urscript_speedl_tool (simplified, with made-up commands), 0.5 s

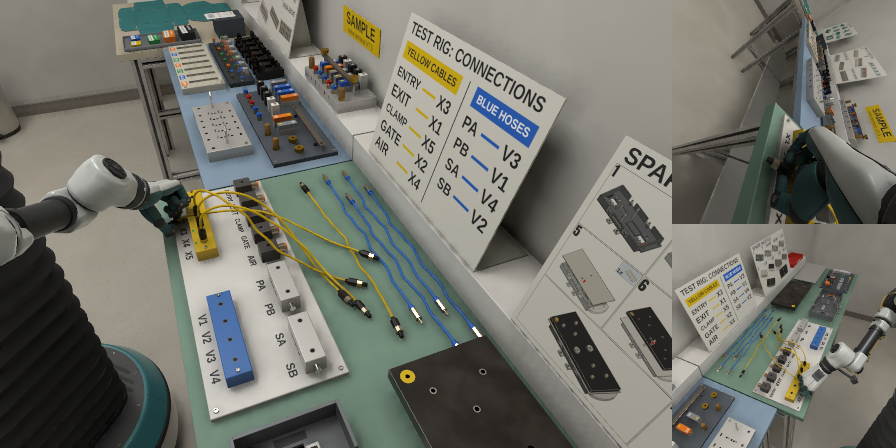R -324 619 737, 41 91 2, -4 0 100, 7, tips 18 31 105, 18 63 107, 6 43 68, -10 43 59, -22 41 54. Base. Camera 1480, 0 64 77, 100 0 0

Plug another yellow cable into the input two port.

speedl(in_tool([0.000, -0.001, -0.005, 0.00, 0.00, 0.00]), a=5)
rq_move(232)
set_thumb([0.001, -0.002, 0.002])
set_index([0.000, 0.002, 0.000])
set_middle([0.000, 0.001, 0.008])
set_ring([0.000, -0.006, 0.011])
set_little([0.000, 0.000, 0.006])
set_base([0.000, 0.000, 0.000])
